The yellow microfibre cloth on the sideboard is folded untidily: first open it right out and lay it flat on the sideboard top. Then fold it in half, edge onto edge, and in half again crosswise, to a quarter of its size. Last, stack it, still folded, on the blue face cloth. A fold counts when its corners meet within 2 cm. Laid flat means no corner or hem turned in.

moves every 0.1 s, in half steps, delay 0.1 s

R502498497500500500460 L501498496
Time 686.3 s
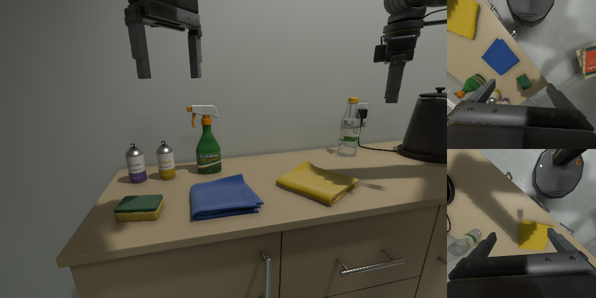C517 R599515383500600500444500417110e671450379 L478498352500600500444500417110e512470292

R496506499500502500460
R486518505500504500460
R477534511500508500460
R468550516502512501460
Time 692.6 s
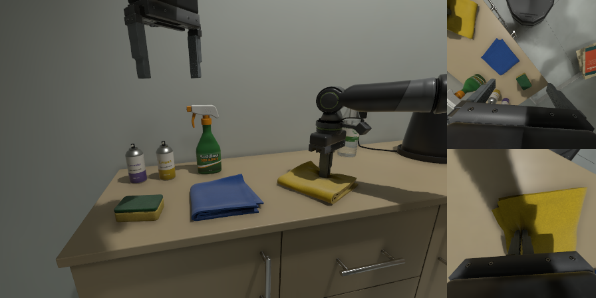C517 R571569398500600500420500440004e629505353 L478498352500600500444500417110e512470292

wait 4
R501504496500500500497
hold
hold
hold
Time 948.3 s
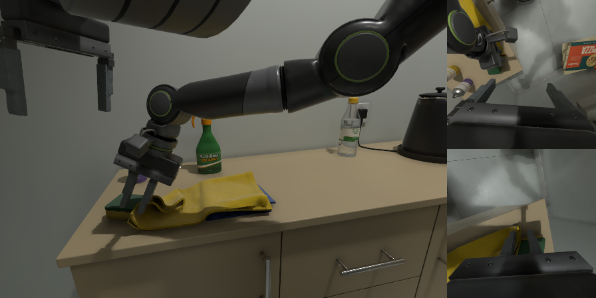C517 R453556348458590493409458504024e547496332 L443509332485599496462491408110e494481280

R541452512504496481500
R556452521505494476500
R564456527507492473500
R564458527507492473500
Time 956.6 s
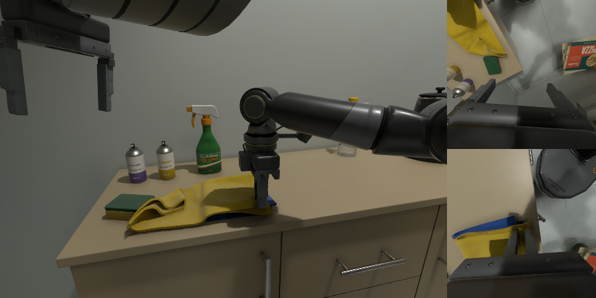C517 R518567359500600500507500400014e582520323 L443509332485599496462491408110e494481280

hold
R501500498499500502497
hold
R502500497500500500500
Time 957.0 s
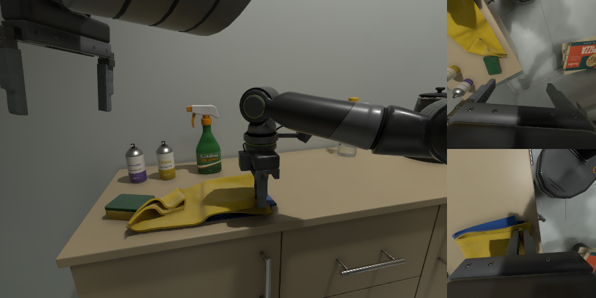C517 R518567359500600500507500400009e582520323 L443509332485599496462491408110e494481280

R503500500
R502500501
R500500503
R500498503
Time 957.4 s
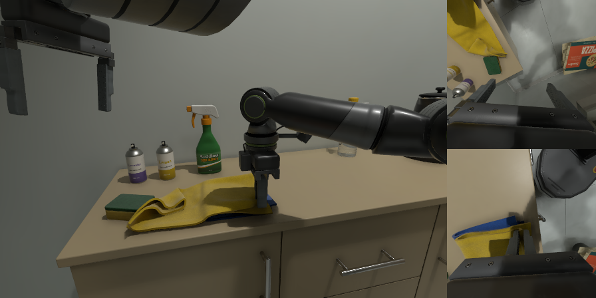C517 R518567360500600500507500400009e582520324 L443509332485599496462491408110e494481280

R499498504
R499500504
R502500501
hold
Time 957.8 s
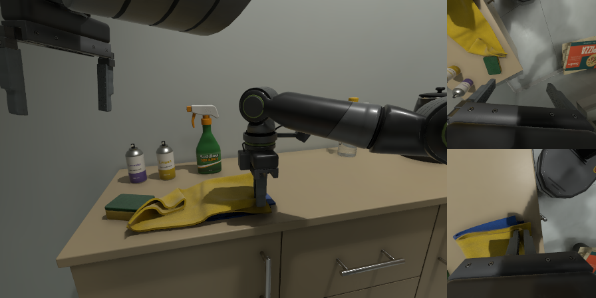C517 R518566361500600500507500400009e582519325 L443509332485599496462491408110e494481280

hold
hold
R504488498
R508478499
R513480499
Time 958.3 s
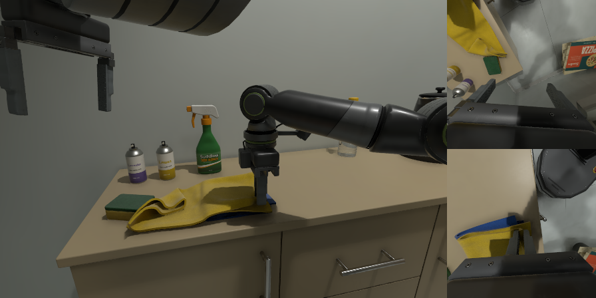C517 R519564361500600500507500400009e582520324 L443509332485599496462491408110e494481280

R518486499
R514492498
hold
hold
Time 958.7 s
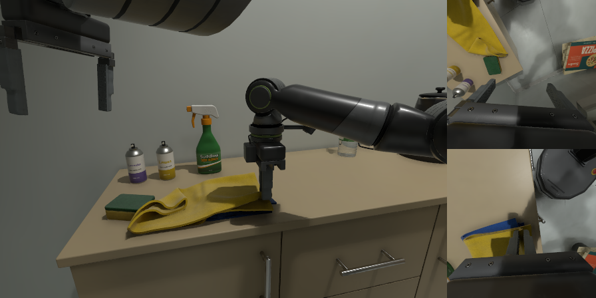C517 R521563361500600500507500400009e584520324 L443509332485599496462491408110e494481280

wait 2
R503498500500500500531
hold
R501498498
hold
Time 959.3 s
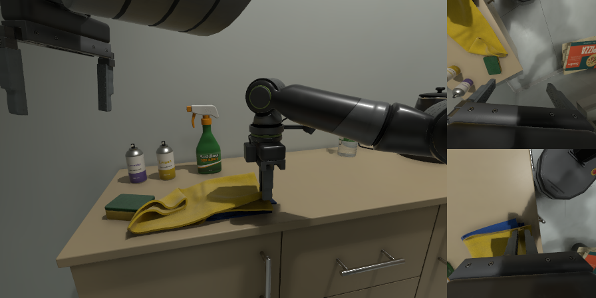C517 R521563361500600500507500400028e584520324 L443509332485599496462491408110e494481280

hold
hold
hold
hold
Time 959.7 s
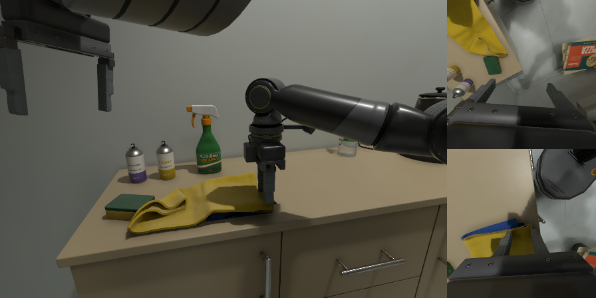C517 R521562361500600500507500400040e584520324 L443509332485599496462491408110e494481280

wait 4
R501496498
R502486497
R502476497
R501472496
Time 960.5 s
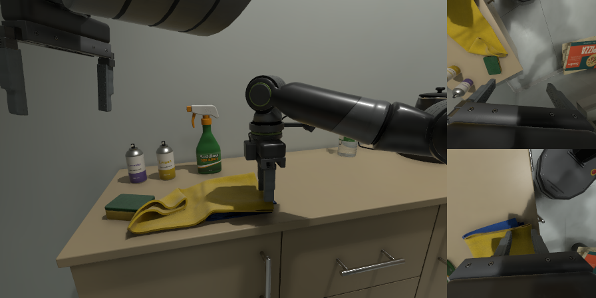C517 R521560361500600500507500400040e583520324 L443509332485599496462491408110e494481280

R501474496
R502484497
R501494498
hold
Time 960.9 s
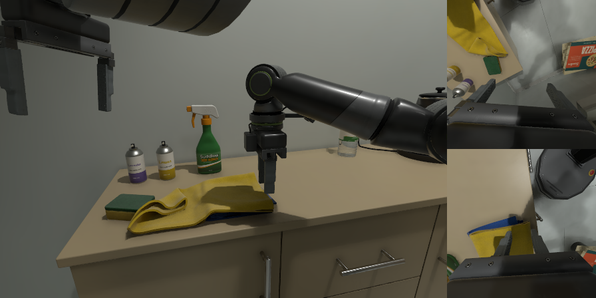C517 R521556360500600500507500400040e583520324 L443509332485599496462491408110e494481280

hold
R496496499500508500504
R490492500498516499500
R484490498498522499500
R480488500496530499500
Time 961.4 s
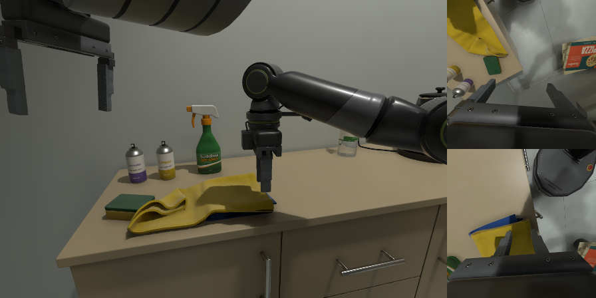C517 R519555360501600499496499400044e580519325 L443509332485599496462491408110e494481280

R476486500496534499500
R476486500496534499500
R474486498496534499500
R474486501496536499500
